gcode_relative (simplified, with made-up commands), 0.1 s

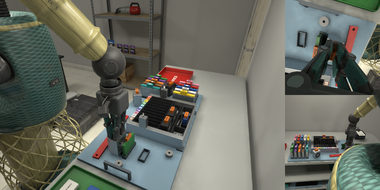R 589 -209 982, 0 -1 -100, -97 23 0, 12. Base. Camera 784 -605 1372, -22 83 -51, 97 25 -1

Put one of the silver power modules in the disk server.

G91 G1 X-0.7 Y0.6 Z14.6 A0.0 B0.0 C0.0 S0.0
